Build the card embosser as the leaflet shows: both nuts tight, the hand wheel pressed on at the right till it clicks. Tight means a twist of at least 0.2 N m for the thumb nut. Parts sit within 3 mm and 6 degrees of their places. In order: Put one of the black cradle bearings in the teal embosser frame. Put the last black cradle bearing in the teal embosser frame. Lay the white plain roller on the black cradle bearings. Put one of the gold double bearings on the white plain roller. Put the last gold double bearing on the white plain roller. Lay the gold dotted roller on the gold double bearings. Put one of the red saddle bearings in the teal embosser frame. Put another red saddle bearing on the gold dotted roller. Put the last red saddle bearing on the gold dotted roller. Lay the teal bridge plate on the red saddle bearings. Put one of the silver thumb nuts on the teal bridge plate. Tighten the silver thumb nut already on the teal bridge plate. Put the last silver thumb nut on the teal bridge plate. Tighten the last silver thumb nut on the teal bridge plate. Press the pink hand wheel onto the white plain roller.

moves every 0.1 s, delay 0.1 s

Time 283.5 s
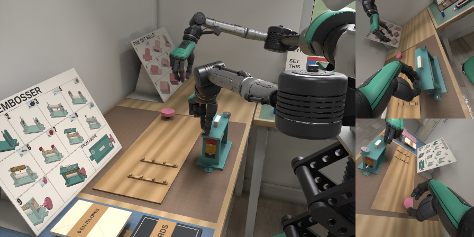C525 R505593549500600499441499419028t515525624i523569626m506568626r490540566l479539560e598563575 L520605464499600499496499400017t515470624i523438625m507438625r490457556l478458551e547543362

L500500501500555499500
L500500501500556499500
L500500501500556500500e484506550
L500500501500556500500
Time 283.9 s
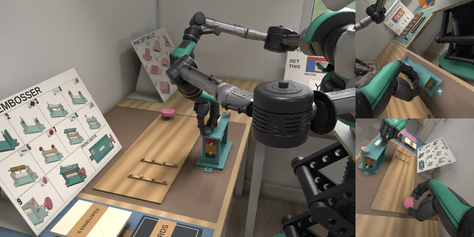C525 R505593549500600499441499419028t515525624i523569626m506568626r490540566l479539560e598563575 L520605463499600500430499429017t515470624i523438625m507438625r490457556l478458551e542553374

L500500501499557500500e490493555
L500500501499557500500
L500500501499556501500e498491549
L501500501499556501500e500488546
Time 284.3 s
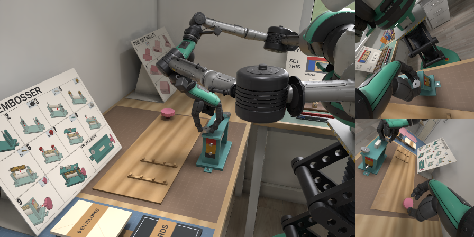C525 R505593549500600499441499419028t515525624i523569626m506568626r490540566l479539560e598563575 L520605463499600502400499508017t515470624i523438625m507438625r490457556l478458551e538551399

L501500501498557501500e503479540
L501500501498557501500e504479532
L501500501499545500500
L501500501499524500500
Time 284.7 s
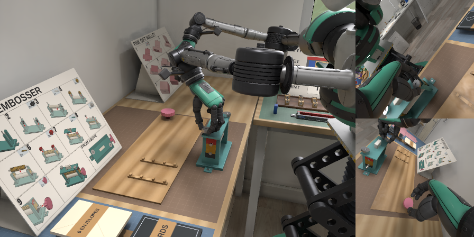C525 R505593549500600499441499419028t515525624i523569626m506568626r490540566l479539560e598563575 L520605463500600502431499573017t515470624i523438625m507438625r490457556l478458551e539544410

hold
hold
hold
L501502500499499501500t501484495i499508498m499506498
L501504500499497501500t500495498i500503499m500502499
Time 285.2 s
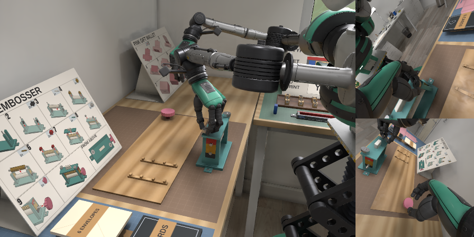C525 R505593549500600499441499419028t515525624i523569626m506568626r490540566l479539560e598563575 L520605463500600501436499577017t515470624i523438625m506438625r490457556l478458551e539544411

L501504500500492500500t500501500i500499500m500499500
L501503501500484500500t500501500i500498500e499502497
L500502500500468500500t500501500i499498500m500498500
L500500500499453501500t500501500i499498500m500497500
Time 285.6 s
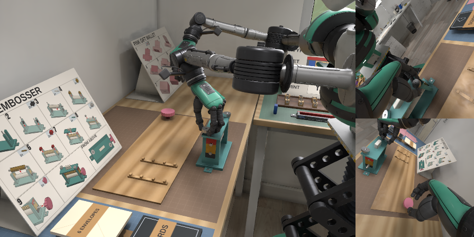C525 R505593549500600499441499419028t515525624i523569626m506568626r490540566l479539560e598563575 L520606463500600501425499566021t515472624i524436625m507436625r490457556l478458551e539545411

L500500499500445500500t500503500i499497500m500496500e497506469
L500500499500444500500i500497500
L500500499500444500500i500496500e500501455
L501500499500444500500i501499500m500499500r500502504l501502502
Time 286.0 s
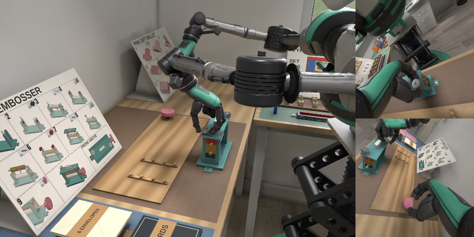C525 R505593549500600499441499419028t515525624i523569626m506568626r490540566l479539560e598562575 L520606464499600500400499498027t514475624i523433625m507432625r490457556l478458551e538547400

L500499499500444500500l501502503e507497446
L499499499501444500500r500501504
L500500499501443500500m500499501r500500502e514490450
L501500499501443500500r500500502l500500502
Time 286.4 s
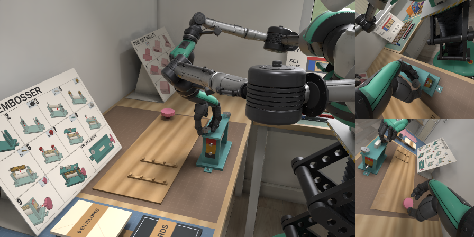C525 R505593549500600499441499419028t515525624i523569626m506568626r490540566l479539560e598563575 L520606464499600499437499422028t514475624i524432625m507432625r490458560l479460554e541546375

L501500500500445501500e517477464
L500501500501447501500e516467476
L500501500501454500500l500500501
L500500500501462500500e510460499
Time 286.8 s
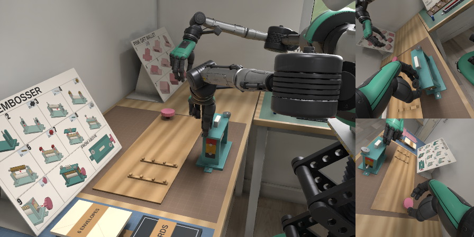C525 R505593549500600499441499419028t515525624i523569626m506568626r490540566l479539560e598562575 L520606464500600499505499400029t514475624i524432625m507431625r490459561l478460555e547534364

L500500500500467500500
L500500500500468500500e506468511
L502501500500468500500r500501501l500500501e501493504
L501501500500467500500i499499500e496513499
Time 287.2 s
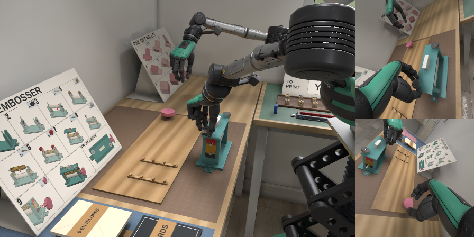C525 R505593549500600499441499419028t515525624i523569626m506568626r490540566l479539560e598562575 L520606464500600499543499410028t514475624i524433625m507431626r490459562l478460556e550523367

Re500499500 L499501499499465500500i499498501e492523499
L499501499499457500500
L499500500499449500500
L500500502500445501500t501500500r500500501e484501540
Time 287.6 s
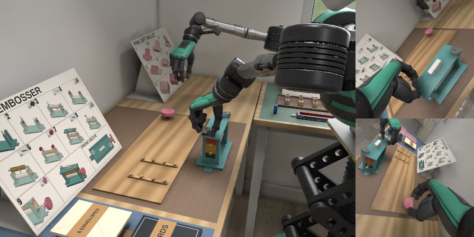C525 R505593549500600499441499419028t515525624i523569626m506568626r490540566l479539560e598563575 L520606463501600499583498444029t514475624i523431626m507431626r490460562l478460557e547529368

L500500501500444501500
L500500500499443500500i501501499e487500553
L500500500499443500500t501500500e490501554
L500500501499443500500e494501552
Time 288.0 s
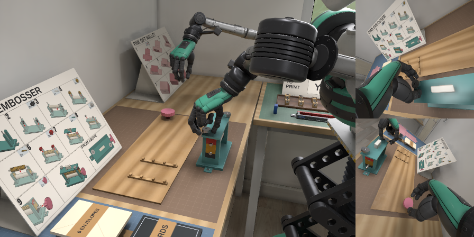C525 R505593549500600499441499419028t515525624i523569626m506568626r490540566l479539560e598563575 L519606464501600501596499527029t515475624i524432625m507431626r490460563l478460557e541529389

L501500501499447499500
L502500500498465499500t501500500
L502500500l501501501
hold
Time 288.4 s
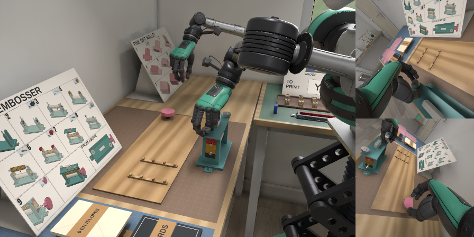C525 R505593549500600499441499419028t515525624i523569626m506568626r490540566l479539560e598562575 L519606464501600501572499570029t515475624i524432625m507431626r490460563l478460557e540532400

hold
hold
Lt500496501i500503501m500506500r500500503l500500502
hold
Lt500495500i500504500m500506499r500500502
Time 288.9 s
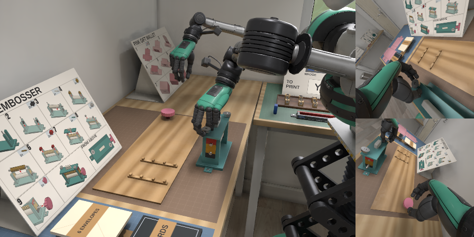C525 R505593549500600499441499419028t515525624i523569626m506568626r490540566l479539560e598562575 L520606464501600500572499570028t515475624i524432625m507432626r490460564l479461558e540532401

Lt500497499i500501500m500503499
Lt501490497i499504498m499506497r500500499l500500499
Lt501483495i499507498m499509496r500500497l500500497
Lt502478493i498510497m499512495l501500497
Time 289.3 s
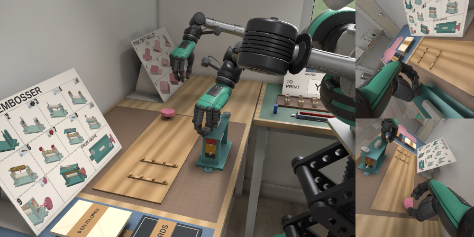C525 R505593549500600499441499419028t515525624i523569626m506568626r490540566l479539560e598562575 L519606464501600500572499570021t515471624i524436625m506434626r490460566l479461559e540532401

Lt502480493r500500497
L500500499500511500500t502483495i499507498m500511496r500500497l501499498
L500500499501532500500t501487496i499505498m500510496l500500498
L500500499501550500500t501486496r500500497l500500498e505486461
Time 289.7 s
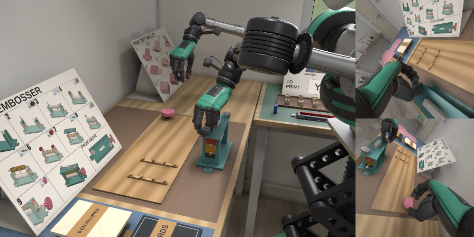C525 R505593549500600499441499419028t515525624i523569626m506568626r490540566l479539560e598562575 L520606464501600500578499562019t516470624i523437625m506435626r490460562l479460556e540532400

L500500500501557500500r500500497l500500498
L500500501500558500500t498483495i499507498m501510496l500499498
L500500502500559500500t496481494i499509498m501511496r500499497l500499498e512500449
Re500499501 L500500504501559500500t493480493i499511497m502509496l500499498e515500452
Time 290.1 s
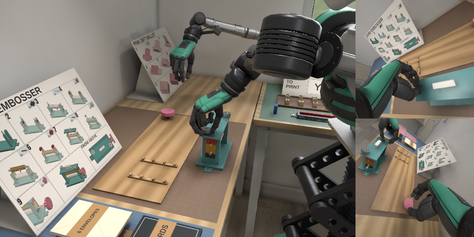C525 R505593549500600499441499419028t515525624i523569626m506568626r490540566l478539560e598562575 L520606463501600498600498491018t521469624i524435625m504437625r490460559l478460553e542528383

L500500505502558500500t492481493i498513496l500499498e515501459
Re502497500 L501500507502554500500t497480493i498513496m502507496r499499499e513496473
Re500500500 L503499507502546500500e509494486
L503499504501539500500t508482494i498512497r500499499l500499499
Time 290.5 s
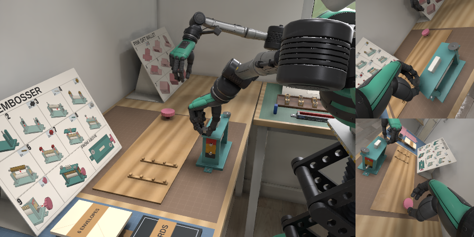C525 R505593549500600499441499419028t515525624i523569626m506568626r490540566l479539560e598562575 L519606463500600497566498425013t512467623i524435625m505443623r490459557l478459551e548527367

L504499504502536499500
L505499505501536499500t508481493m501503499r500498499e496530490
L506499505501537499500e493547491
L508500504501539499500t501481493e492553497
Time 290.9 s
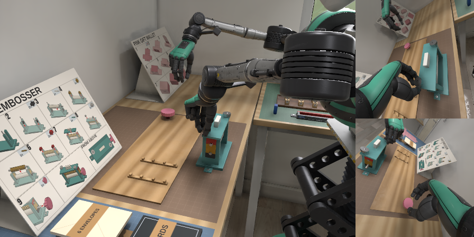C525 R505593549500600499441499419028t515525624i523569626m506568626r490540566l479539560e598562576 L518606463498600498518499402012t517467623i522434626m506446621r490457556l478458551e548536363

L510500503500545498500e490548509
L512500502499553497500t500482494i501514496m500501500e486536524
L514500501498559497500t502488496e483524537
L516500499498561497500t502494499i502512497m500500501e483515545
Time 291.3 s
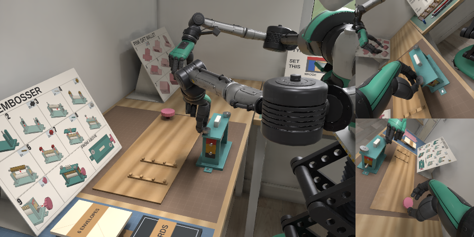C525 R504594550500600499441499419028t515525624i523569626m506568626r490540566l479539560e598562576 L516606465496600500463499407000t514456620i519436626m506447621r490457556l478458550e545548367

L517500495498562497500t501500501i503508498m500500501e484509551
L509501492498561498500t505503502i502505499m500499501e488502553
L505501492498560498500t507505502i501504499m500499501e491496555
L501501493498559499500t509505502i501503499m500498501r500501501l501501501e496494552
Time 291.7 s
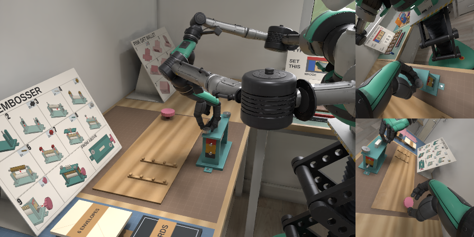C525 R506593550500600499441499419028t515525624i523569626m506568626r490540566l479539560e598562576 L520606465498600502406499465002t506459621i523438625m506444623r490457556l478458550e539552386

L500501494498558500500t510504502i500503499r500501502l501501502e499494548
L499501494498558500500m500498501r500502503l501501503e502492541
L499501494498558500500t508502501i499504499m500498501r500501504l501501503e503484535
L498501495498555500500t506500501r500501504l501501503e504483526
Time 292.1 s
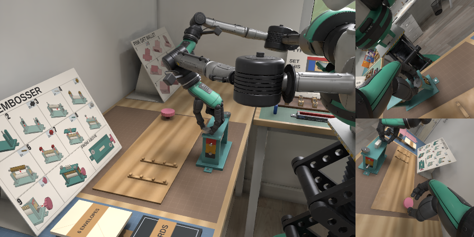C525 R505593550500600499441499419028t515525624i523569626m506568626r490540566l479539560e598562575 L520606464499600503410498543013t509466623i524436626m506442625r490458558l478459553e538549404

L498500496498538501500t505499500i500503499m500499500r500501503l501501503
Lr500501503l500501503
Lt504498500
L497500497498500500500r500500502
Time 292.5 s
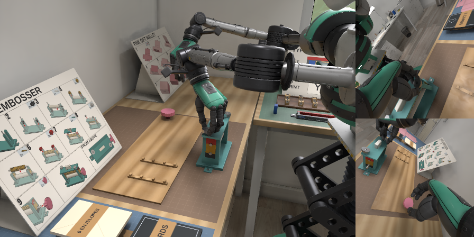C525 R505593549500600499441499419028t515525624i523569626m506568626r490540566l479539560e598562575 L521606464500600502436498577015t510469624i524435626m506441625r490460562l479461556e539544411

Lt503494499i499504500m500501500
Lt502493498i499505499r500499498l500499499
Ll500499498
L497501497500499500500t502497499i500502499r500500499l500500499
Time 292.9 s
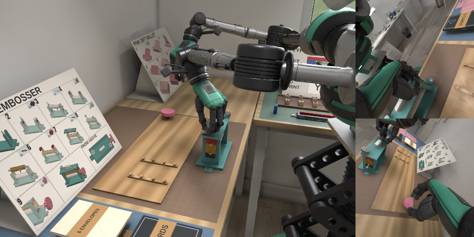C525 R505593549500600499441499419028t515525624i523569626m506568626r490540566l479539560e598562576 L520606464500600501437499577015t510468624i524435626m506441625r490459563l478460557e539544412

L497500498500498500500t501500501i501500500m500500499r500501501l500501501
L498500498500494500500t501502501i500499500m500499500r500500502
L498500498499489501500t501502500i500498500m500498500r500500501
L498500498499478500500t501503500i500497500m500498500r500500501
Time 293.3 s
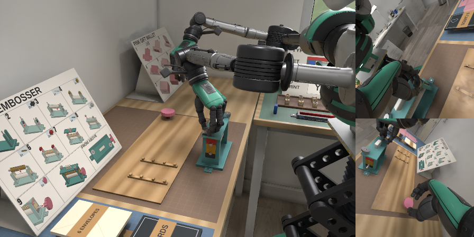C525 R505593549500600499441499419028t515525624i523569626m506568626r490540566l479539560e598562576 L520606464500600502431499573018t509470624i524434626m505439625r490459563l478461557e539545411

L499500498500462500500t502503500i500496500m500497500e497505485
L500500498500449500500t503505500i500495500m500492500r500500501l500500501
L500500499500444500500t504504500m501492500r500500502e497505465
L501500499500443499500i499497500l501500502
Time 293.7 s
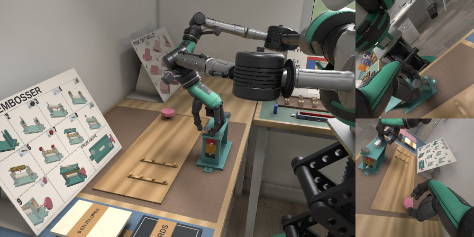C525 R505593549500600499441499419028t515525624i523569626m506568626r490540566l479539560e598562576 L520606463498600501404498529027t511474624i524430626m506434625r490459564l478461558e538547406

L501500499500443499500t503501500m501499500e501501452
L501500499501443499500i499499499m500501500
L500500499501443499500e509497446
L500500500501443499500
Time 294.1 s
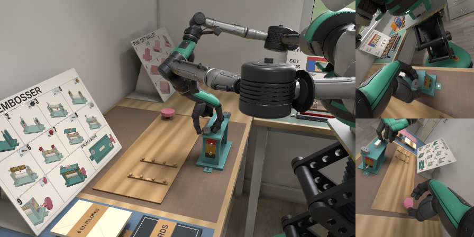C525 R505593549500600499441499419028t515525624i523569626m506568626r490540566l479539560e598562576 L520606463498600500416498446030t515475624i523429625m506431625r490459566l479461559e539547383

L500500500500443499500i500502500e515487453
L501500500500443500500
L501500499500444500500m500500501
L501500499501449500500e516464478
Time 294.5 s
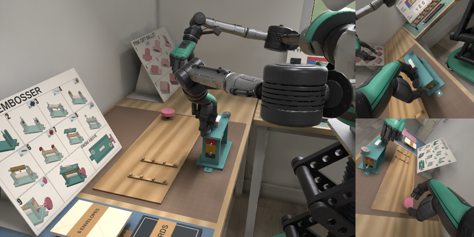C525 R505593549500600499441499419028t515525624i523569626m506568626r490540566l479539560e598562576 L520606464498600498469498405029t515475624i523430625m506431625r490459566l479461559e543543370

L501500500502457499500i501501501
L501500500501464500500
L501501500500467500500
L501501499499467500500i500499500e504479506
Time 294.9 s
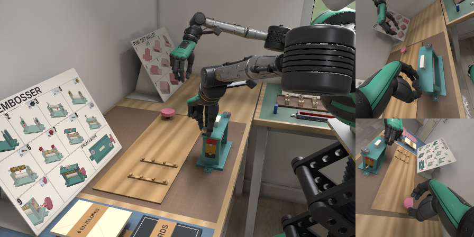C525 R505593549500600499441499419028t515525624i523569626m506568626r490540566l479539560e598562576 L520606464499600499526499403029t515475624i524432625m506431626r490459566l479461559e548529365

L500502499500467499500e498504502
L499502500500466500500e493521497
Re499502500 L498501499500461500500e490522505
L499501500499452500500i500498500
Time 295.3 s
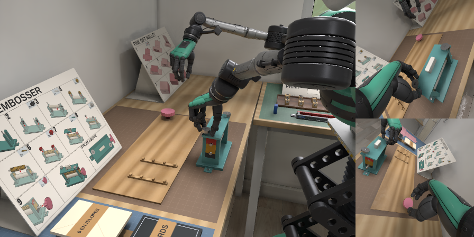C525 R505594549500600499441499419028t515525624i523569626m506568626r490540566l479539560e598563576 L521606464501600500571499430028t515475624i524433625m506431626r490459566l479461559e548529366

L498501500499446500500i499497501
L500501501499444500500i500499500e484499546
L500500501499443500500i500501500
L501500501499443500500i500501500e488501555
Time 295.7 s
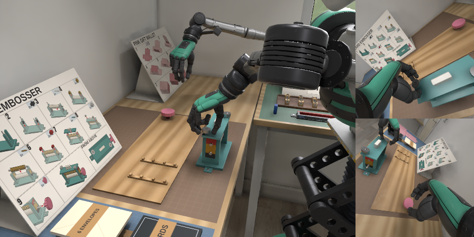C525 R505593549500600499441499419028t515525624i523569626m506568626r490540566l479539560e598562575 L520606464502600500599498488030t514476624i524430625m506431626r490459566l479461559e543530376

L501502500499443500500e491503554
L499500500498443500500
L500500500498455500500
L502500500499476499500
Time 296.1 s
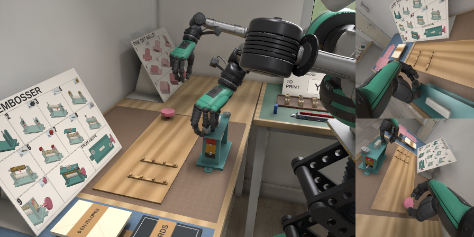C525 R505593549500600499441499419028t515525624i523569626m506568626r490540566l479539560e598562576 L519606464500600501576499565029t514476624i524431626m506431626r490459566l479461559e539533399

L502500499499492499500t502499501
hold
hold
Lt501496500i500503500m500504500
